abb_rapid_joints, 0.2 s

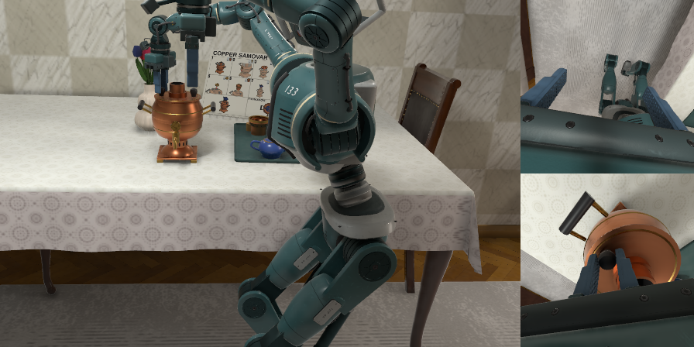R joints -33 134 6 69 -42 77 22, 470 -524 1023, 0 0 -100, -56 -83 0, 25. L joints -13 144 46 95 145 -101 40, 352 224 1230, 0 0 -100, 0 -100 0, 110. Torso joints 340. Base. Camera 334 1353 1466, -11 -92 -37, -99 9 5
T_ROB_R: MoveAbsJ [-32.7,134.1,5.5,68.8,-42.4,76.6,22.2], vmax, fine, tool0;
T_ROB_R: g_MoveTo 24.7;
T_ROB_L: MoveAbsJ [-12.8,143.6,46.0,94.9,145.1,-101.2,39.9], vmax, fine, tool0;
T_ROB_L: g_MoveTo 110.0;
Set_torso [340.3];
Set_base [0.0,0.0,0.0];

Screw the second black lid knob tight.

T_ROB_R: MoveAbsJ [-32.6,134.1,5.4,69.0,-42.4,76.4,22.4], vmax, fine, tool0;
T_ROB_R: g_MoveTo 22.0;
T_ROB_L: MoveAbsJ [-12.8,143.6,46.0,95.0,145.1,-101.2,39.9], vmax, fine, tool0;
Set_base [0.1,0.1,0.0];
